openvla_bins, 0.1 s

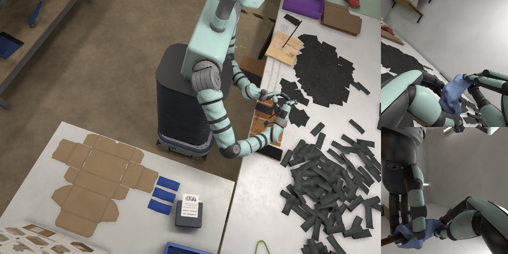R 525 -123 1219, 77 -47 42, -10 -76 -65, 0, tips 13 35 105, 19 44 106, 3 36 105. L 501 -114 1266, 65 75 -12, -75 59 -31, 46, tips 12 -10 105, 18 -68 105, 4 -68 105. Base. Camera 1992, 10 -41 -91

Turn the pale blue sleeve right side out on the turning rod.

128 128 128 128 128 128 0 128 128 128 128 128 128 128 128 128 128 128 128 128 128 128 122 128 124 128 128 132 128 128 131 128 128 128 128
